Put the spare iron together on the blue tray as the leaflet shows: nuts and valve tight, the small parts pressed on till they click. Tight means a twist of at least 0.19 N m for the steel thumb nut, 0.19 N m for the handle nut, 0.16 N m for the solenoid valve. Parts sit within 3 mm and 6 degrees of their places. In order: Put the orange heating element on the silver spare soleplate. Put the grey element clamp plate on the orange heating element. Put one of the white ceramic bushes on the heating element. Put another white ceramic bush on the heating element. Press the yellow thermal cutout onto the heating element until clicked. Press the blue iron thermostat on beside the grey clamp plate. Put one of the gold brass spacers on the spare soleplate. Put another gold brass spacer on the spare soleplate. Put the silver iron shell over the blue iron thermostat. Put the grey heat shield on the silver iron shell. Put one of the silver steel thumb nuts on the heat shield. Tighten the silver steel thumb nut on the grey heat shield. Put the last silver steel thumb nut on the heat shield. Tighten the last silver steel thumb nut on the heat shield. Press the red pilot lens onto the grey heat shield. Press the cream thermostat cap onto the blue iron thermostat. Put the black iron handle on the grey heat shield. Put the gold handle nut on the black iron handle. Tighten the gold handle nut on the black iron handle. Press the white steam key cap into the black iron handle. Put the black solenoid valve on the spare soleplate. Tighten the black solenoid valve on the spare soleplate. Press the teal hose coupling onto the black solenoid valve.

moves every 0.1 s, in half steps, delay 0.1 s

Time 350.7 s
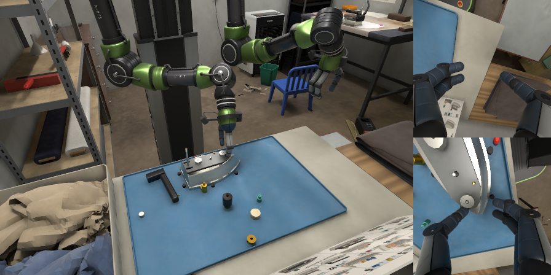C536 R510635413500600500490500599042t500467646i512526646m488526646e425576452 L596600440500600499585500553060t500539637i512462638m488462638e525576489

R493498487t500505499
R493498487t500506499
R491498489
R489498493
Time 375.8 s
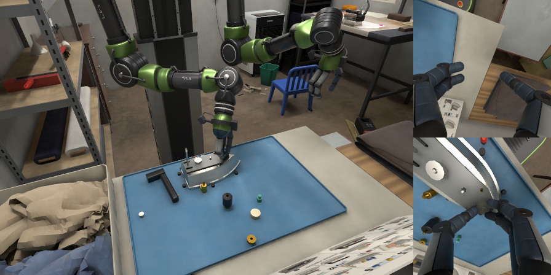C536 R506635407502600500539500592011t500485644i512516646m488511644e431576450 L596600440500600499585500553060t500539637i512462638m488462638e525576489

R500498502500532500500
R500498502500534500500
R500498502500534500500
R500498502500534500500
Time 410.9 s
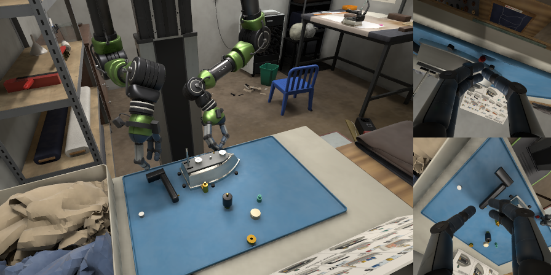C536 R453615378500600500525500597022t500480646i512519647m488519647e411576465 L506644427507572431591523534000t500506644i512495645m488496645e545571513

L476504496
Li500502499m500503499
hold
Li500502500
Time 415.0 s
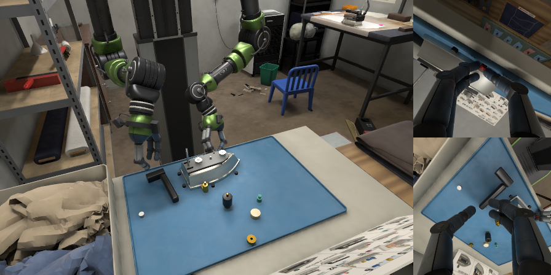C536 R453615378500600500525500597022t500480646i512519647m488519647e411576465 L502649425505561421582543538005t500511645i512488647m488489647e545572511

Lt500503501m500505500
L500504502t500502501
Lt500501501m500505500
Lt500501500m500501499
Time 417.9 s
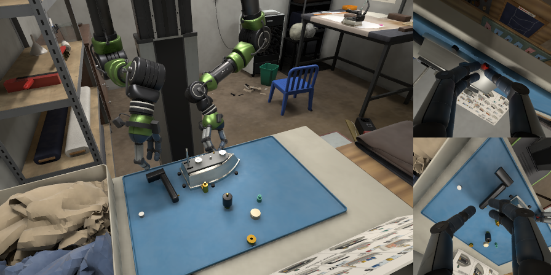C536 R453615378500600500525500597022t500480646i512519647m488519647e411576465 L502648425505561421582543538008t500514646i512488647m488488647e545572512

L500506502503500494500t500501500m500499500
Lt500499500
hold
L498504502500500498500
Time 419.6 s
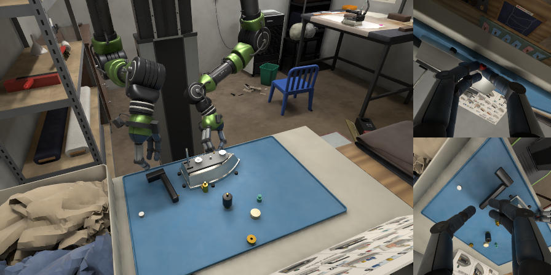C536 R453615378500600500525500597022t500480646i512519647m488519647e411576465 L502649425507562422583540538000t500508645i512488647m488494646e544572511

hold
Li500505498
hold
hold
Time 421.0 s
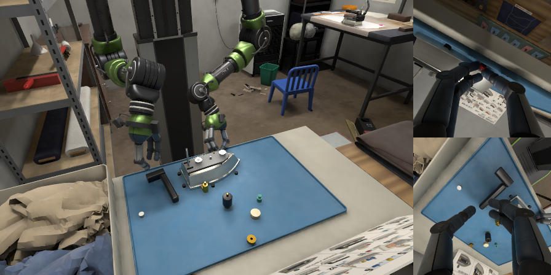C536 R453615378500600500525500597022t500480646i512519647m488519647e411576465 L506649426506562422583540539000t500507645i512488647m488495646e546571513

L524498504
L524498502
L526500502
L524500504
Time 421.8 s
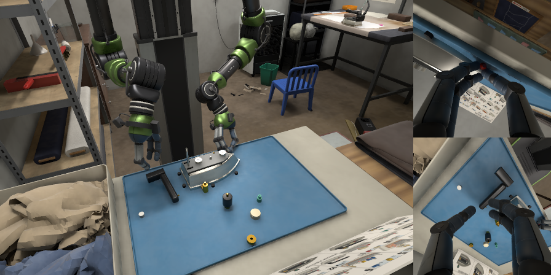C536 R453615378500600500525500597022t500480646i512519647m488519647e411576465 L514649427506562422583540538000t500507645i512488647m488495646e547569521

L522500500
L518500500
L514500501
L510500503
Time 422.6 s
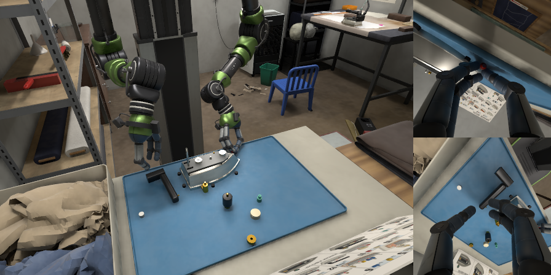C536 R453615378500600500525500597022t500480646i512519647m488519647e411576465 L519649427506562422583540538000t500507645i512488647m488495646e546568524

Lt500499500i500502500
L500500500t500501500i500499500m500499500
Lt500502500i500498500m500497500
L500500500t500504500i500497500m500496500
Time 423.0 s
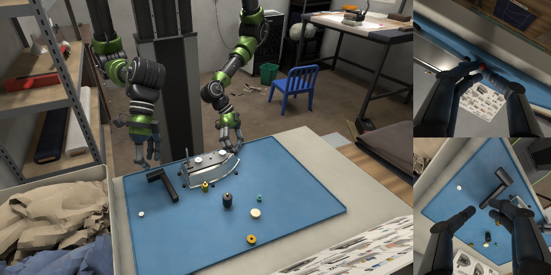C536 R453615378500600500525500597022t500480646i512519647m488519647e411576465 L519649427507562422583540538001t500508645i512487647m488494646e546568524

Lt500504500i500496500m500495500
Lt500504500
Li500500499m500498500
L500498502t500504500i500502499
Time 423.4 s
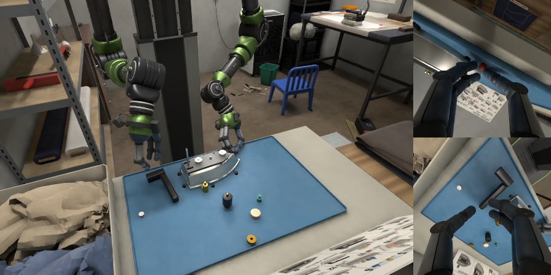C536 R453615378500600500525500597022t500480646i512519647m488519647e411576465 L519649427507562422583540538007t500511645i512484647m488490646e546568524

L502486502i500502500
L502474502502500500500t500503501i500502500
L502472500508508497500m500498500
L500480498517516492500
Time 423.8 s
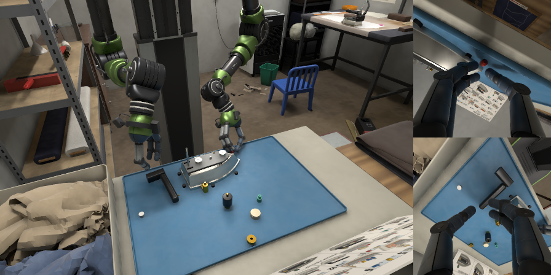C536 R453615378500600500525500597022t500480646i512519647m488519647e411576465 L519646427506563423584539538010t500514645i512486647m488490646e546567526

L500488500523524488500i500501500m500498501
L498490500527528486500
L498490500530532485500
L500492498532532485500m500499500
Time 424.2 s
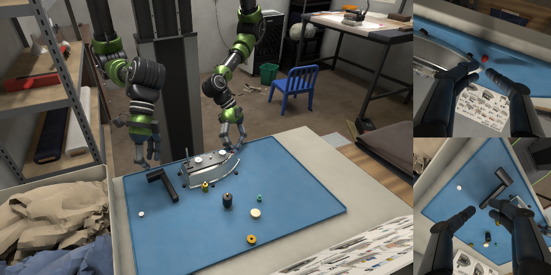C536 R453615378500600500525500597022t500480646i512519647m488519647e411576465 L519644427499574433592527529010t500515646i512487647m488487647e543567528

L500492498532532485500
L500492498532532485500
L498490498532532485500
L498492498532532485500
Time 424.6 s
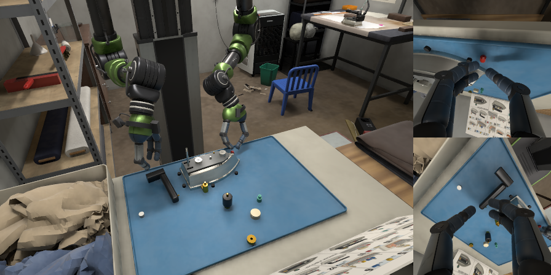C536 R453615378500600500525500597022t500480646i512519647m488519647e411576465 L519643427495586449598514514011t500515646i512487647m488487647e538568527

L498492498532532485500
L498494500530532485500
L498494500530532485500
L498494502532530483500
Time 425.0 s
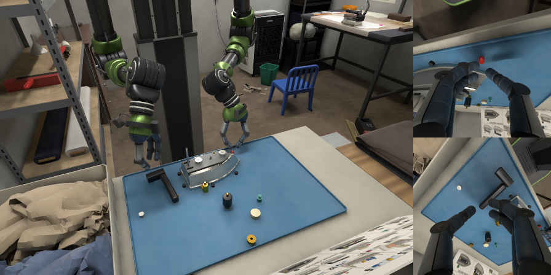C536 R453615378500600500525500597022t500480646i512519647m488519647e411576465 L518642427495595470600503494011t500515646i512487647m488487647e534571523

L498494502532530483500
L496494502532530485500
L496494502529530487500
L496496502525528488500
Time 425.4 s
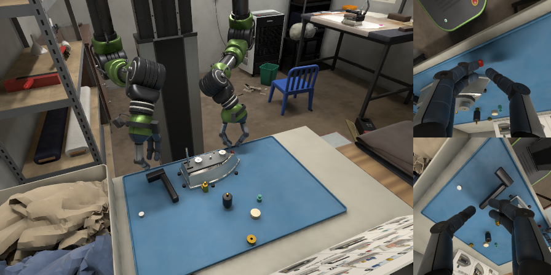C536 R453615378500600500525500597022t500480646i512519647m488519647e411576465 L518641427501599488597497476011t500515646i512487647m488487647e532573517

L498498502519522490500
L498498502515514493500
hold
hold
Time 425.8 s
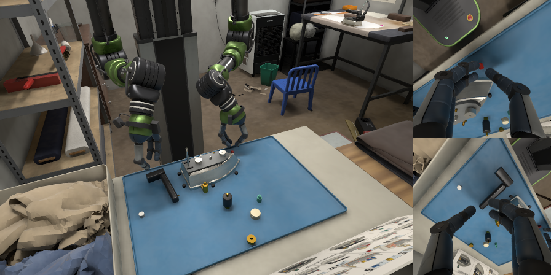C536 R453615378500600500525500597022t500480646i512519647m488519647e411576465 L517641427504600496595495468011t500515646i512487647m488487647e531574514

L500500502500500498500
hold
hold
hold
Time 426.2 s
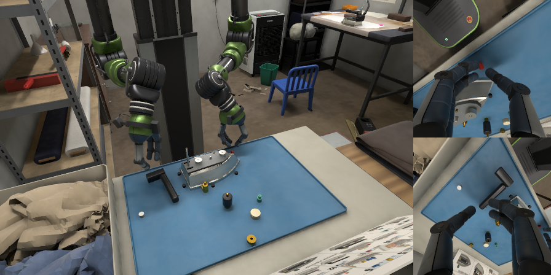C536 R453615378500600500525500597022t500480646i512519647m488519647e411576465 L518641427505600496594495468011t500515646i512487647m488487647e531574514

Lt500508503i500492503m500491503
Lt500527505i500473505m500473505
Lt500544504i500456504m500459504
Lt500551497i500455499m500456499
Li500464495m500462495
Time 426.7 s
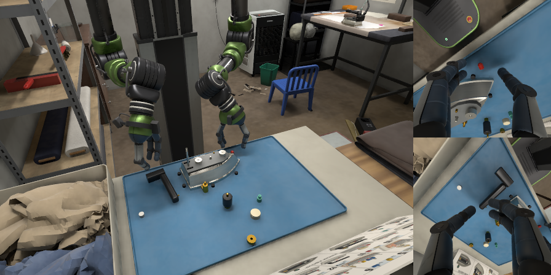C536 R453615378500600500525500597022t500480646i512519647m488519647e411576465 L518641427504600496594495468103t500563649i512442651m488443651e531574514

Lt500520495i500478495
Li500489496
hold
Lt500496499i500503499m500503499
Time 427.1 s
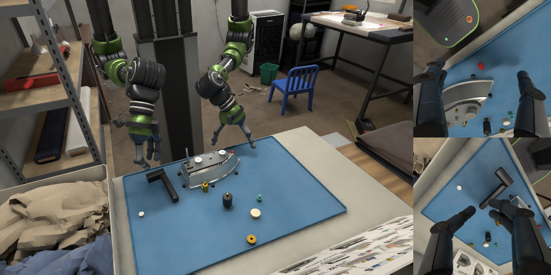C536 R453615378500600500525500597022t500480646i512519647m488519647e411576465 L518641427504600496594495468126t500575646i512427647m488427647e531574514

Lt500488500i500511500m500511500
Li500512500
Lt500489499i500511499m500510499
Lt500489499i500510499m500510499
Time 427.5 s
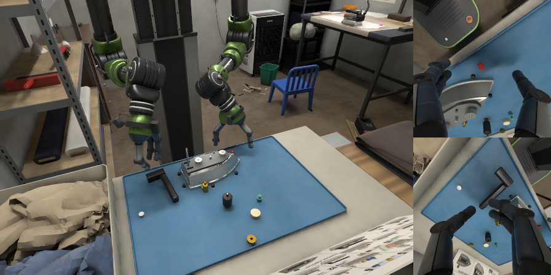C536 R453615378500600500525500597022t500480646i512519647m488519647e411576465 L518641427504600496594495468106t500563646i512440647m488438647e531574514

Lt500489500i500511500m500510500
Lt500488500i500512500m500512500
Lt500487498i500513497m500512499
Lt500488494i500512493m500511496
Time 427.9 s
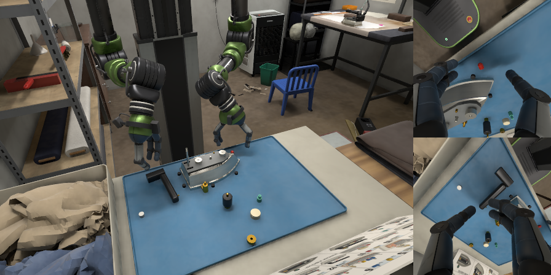C536 R453615378500600500525500597022t500480646i512519647m488519647e411576465 L518641427504600496594495468078t500548645i512454646m488452647e531574514

Lt500487487i500513486m500512489
Lt500488486i500512487m500513485
Lt500489490i500510491m500511488
Lt500489495i500510496m500510493
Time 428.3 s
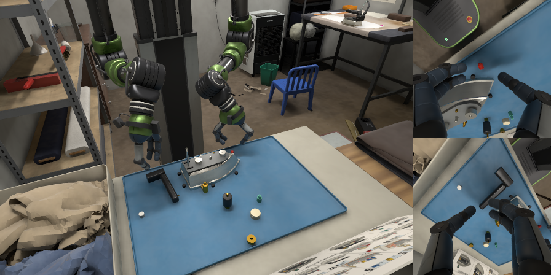C536 R453615378500600500525500597022t500480646i512519647m488519647e411576465 L518641427504600496594495468046t500532631i512470632m488469632e531574514

Lt500490498i500506499m500510498
Lt500494500i500505500m500505500
Lt500495500i500505500m500505500
Lt500496500i500505500m500505500
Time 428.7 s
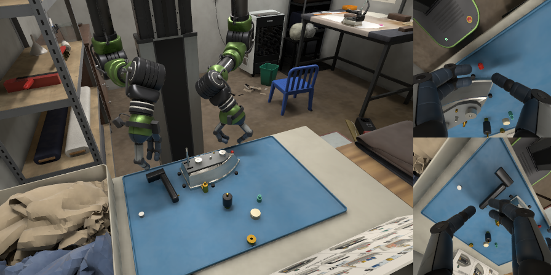C536 R453615378500600500525500597022t500480646i512519647m488519647e411576465 L518641427504600496594495468028t500522630i512478631m488477631e531574514

Lt500498499i500501499m500502499
Lt500497498i500502499m500503499
Lt500499500i500501500m500501500
Lt500497499i500502500m500502500
Li500502500
Lt500501501i500501501m500501501
hold
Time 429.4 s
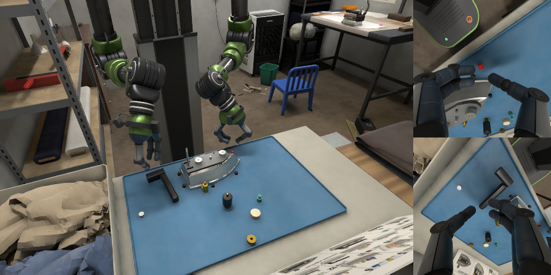C536 R453615378500600500525500597022t500480646i512519647m488519647e411576465 L518641427504600496594495468022t500520630i512481631m488481631e531574514

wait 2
L500516502t500499499i500501499m500501499
L500530502t500497499i500503499m500502499
L500540502t500499499i500501499m500501499
L500538502t500498499i500502499m500502499
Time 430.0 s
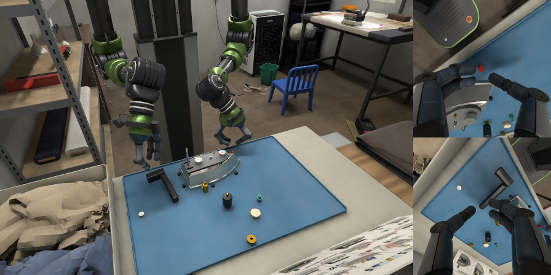C536 R453615378500600500525500597022t500480646i512519647m488519647e411576465 L518645427505600496594495468018t500518629i512483630m488482630e530574513

L500526502t500501500i500499500m500500501
Lt500499500i500501500m500501500
Lt500498500m500501500
Li500502500
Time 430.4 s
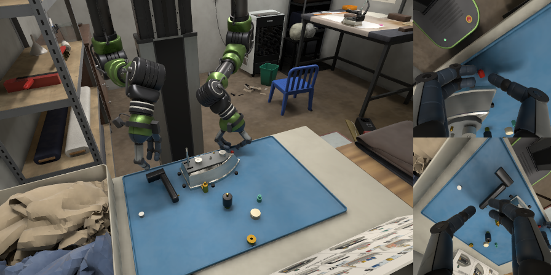C536 R453615378500600500525500597022t500480646i512519647m488519647e411576465 L518649427505600496594495468016t500517628i512484630m488483630e530574512

hold
Lt500501501i500500501
hold
L500502502500502500500
L500506502500506500500m500500501
L500514502500508500500
L500518502
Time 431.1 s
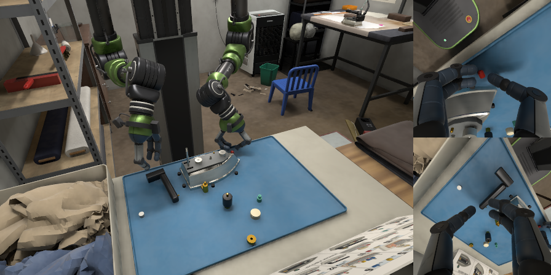C536 R453615378500600500525500597022t500480646i512519647m488519647e411576465 L518650427504600496593495465016t500517629i512484631m488484631e530574513

L498522504500504500500
L498518502
hold
L500506500
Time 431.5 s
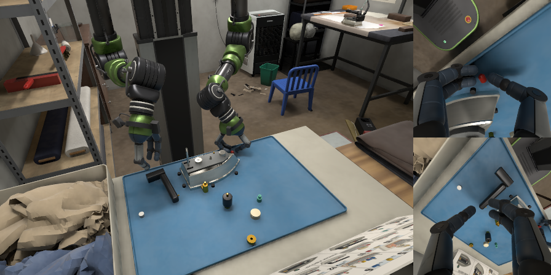C536 R453615378500600500525500597022t500480646i512519647m488519647e411576465 L517653427504600496593495463016t500517629i512485629m488484631e530574512

Li500498501
Li500497502
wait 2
L500500504514500505500i500496503
L500496504525500510500
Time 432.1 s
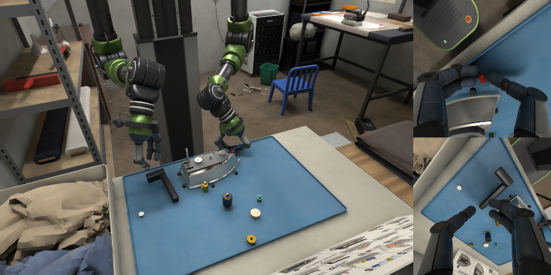C536 R453615378500600500525500597022t500480646i512519647m488519647e411576465 L517653427504600497593495463016t500517629i512485629m488484631e530574512

L500496502531500513500i500496503
L500498500527500511500i500497502
L500502500520500506500i500499501
Li500501499
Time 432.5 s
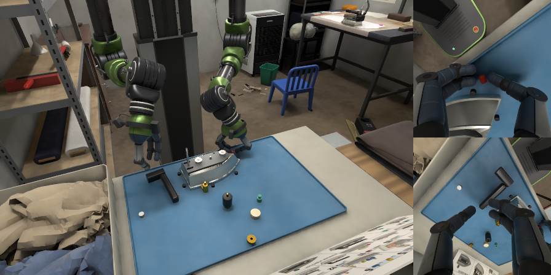C536 R453615378500600501525500597022t500480646i512519647m488519647e411576465 L517653428496599515593509464018t500517629i512481632m488484631e526576506

L500502502i500502499
Li500502499
hold
hold
L500500502500500496500t500496501i500506500m500506500
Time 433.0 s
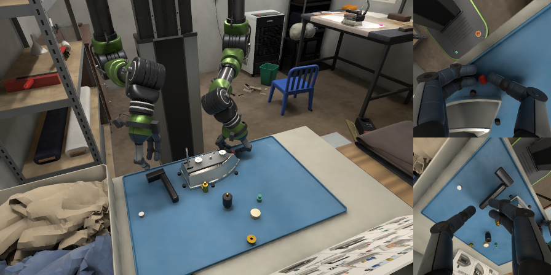C536 R453615378500600501525500597022t500480646i512519647m488519647e411576465 L517653428496599517593509464016t500517629i512483631m488484631e526576505

L500500502501500494500
Lt500495500i500506499
Lt500495500i500506499m500506499
Lt500495500i500506500m500506500
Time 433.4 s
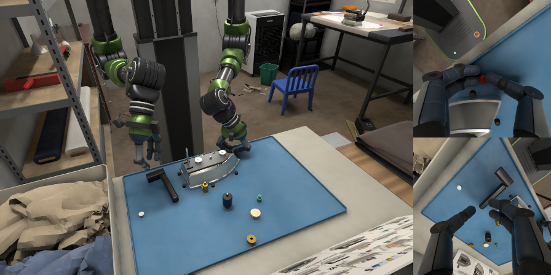C536 R453615378500600501525500597022t500480646i512519647m488519647e411576465 L517653428499599517593507464005t500512629i512490631m488489631e526576505

Lt500501500i500505500m500501500
Lt500499499i500500499m500501499
Lt500497498i500500499m500503498
Lt500495497i500501498m500504497
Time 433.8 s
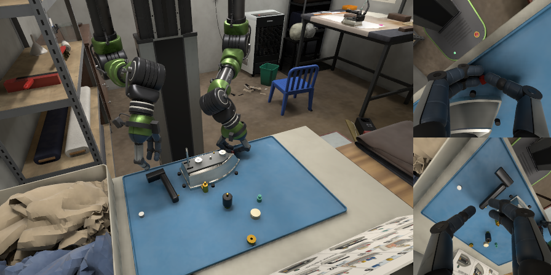C536 R453615378500600501525500597022t500480646i512519647m488519647e411576465 L517653428499599517593507464002t500511629i512493630m488490631e526576505

hold
Lm500505497
Lt500497499
L502500500
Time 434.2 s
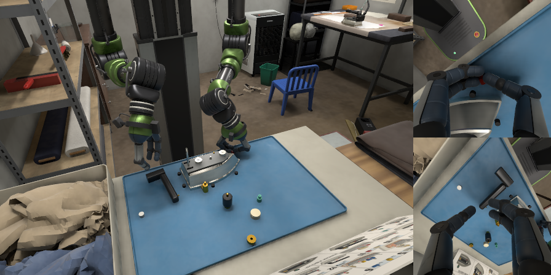C536 R453615378500600501525500597022t500480646i512519647m488519647e411576465 L517653428499599517593507464000t500510628i512494629m488490631e526576505

L506500499498500498500
L510500497496498498500
L515500493492500497500
L517500492488500499500
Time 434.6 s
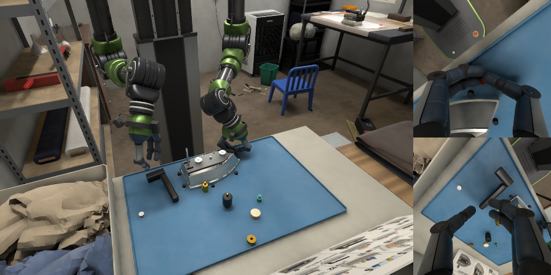C536 R453615378500600501525500597022t500480646i512519647m488519647e411576465 L519653427500599515593506464000t500509628i512495629m488490631e526576505

L519500492484500499500
L519500492480500498500
L519500494478500496500
L514502495476500496500
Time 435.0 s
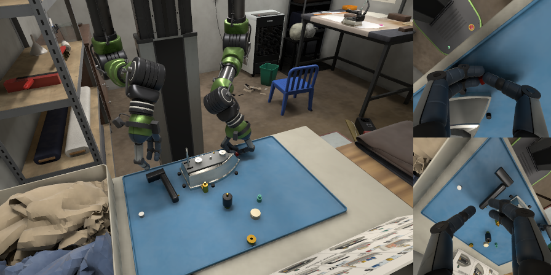C536 R453615378500600501525500597022t500480646i512519647m488519647e411576465 L522653425501600504593501464000t500509628i512495629m488490631e526575509

L510502499482500496500
L504502498488500499500
Lt500499500
hold
